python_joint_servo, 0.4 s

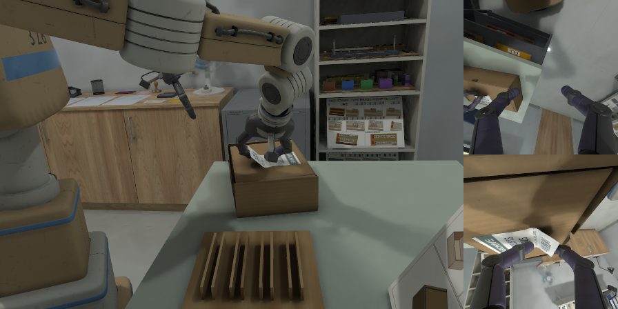R joints 72 24 -80 54 -61 22 -42, 493 -119 890, 2 67 -74, -95 26 20, 23, tips 0 -19 143, 0 20 145. L joints 92 36 -101 120 -64 -21 74, 402 158 937, 33 -24 -91, 14 97 -21, 69, tips 0 43 146, 0 -43 147. Torso joints 539. Base. Camera 234 -851 1169, 25 91 -33, 96 -28 -7
right.servo_j([1.252, 0.422, -1.390, 0.941, -1.061, 0.379, -0.739])
right.gripper.move(0.023)
right.move_thumb(0.000, -0.019, 0.143)
right.move_index(0.000, 0.020, 0.145)
left.servo_j([1.608, 0.627, -1.754, 2.089, -1.109, -0.366, 1.288])
left.gripper.move(0.069)
left.move_thumb(0.000, 0.043, 0.146)
left.move_index(0.000, -0.043, 0.147)
torso.move(0.539)
base.move(0.000, 0.000, 0.000)

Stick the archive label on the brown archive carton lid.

right.servo_j([1.248, 0.417, -1.396, 0.936, -1.058, 0.376, -0.743])
right.gripper.move(0.074)
right.move_thumb(0.000, -0.044, 0.148)
right.move_index(0.000, 0.046, 0.149)
left.gripper.move(0.070)
